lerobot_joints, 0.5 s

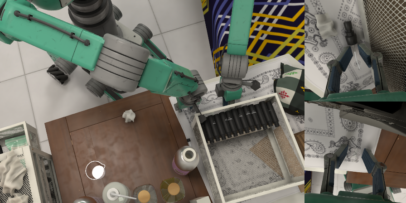R joints 100 -8 25 81 -54 -30 100, 493 -72 536, 0 0 -100, -61 -79 0, 31. L joints 80 5 60 62 86 40 -66, 610 17 540, 25 -21 -95, 72 -61 32, 14. Torso joints 155. Base. Camera 609 -393 1630, -20 23 -95, 80 60 -2
{"right_j1.pos": 99.5, "right_j2.pos": -8.4, "right_j3.pos": 25.3, "right_j4.pos": 81.0, "right_j5.pos": -53.9, "right_j6.pos": -30.0, "right_j7.pos": 99.9, "right_grip.pos": 27, "left_j1.pos": 79.5, "left_j2.pos": 4.5, "left_j3.pos": 60.0, "left_j4.pos": 61.7, "left_j5.pos": 85.8, "left_j6.pos": 40.2, "left_j7.pos": -65.6, "left_grip.pos": 12, "t1.pos": 154.9, "forward.pos": 0.0, "left.pos": 0.0, "turn_left.pos": 0.0}

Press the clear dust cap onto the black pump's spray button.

{"right_j1.pos": 99.0, "right_j2.pos": -8.4, "right_j3.pos": 25.1, "right_j4.pos": 80.6, "right_j5.pos": -53.6, "right_j6.pos": -30.0, "right_j7.pos": 100.0, "right_grip.pos": 9, "left_j1.pos": 79.0, "left_j2.pos": 4.3, "left_j3.pos": 60.1, "left_j4.pos": 60.7, "left_j5.pos": 86.1, "left_j6.pos": 40.1, "left_j7.pos": -66.4, "left_grip.pos": 0, "t1.pos": 154.9, "forward.pos": 0.0, "left.pos": 0.1, "turn_left.pos": 0.0}
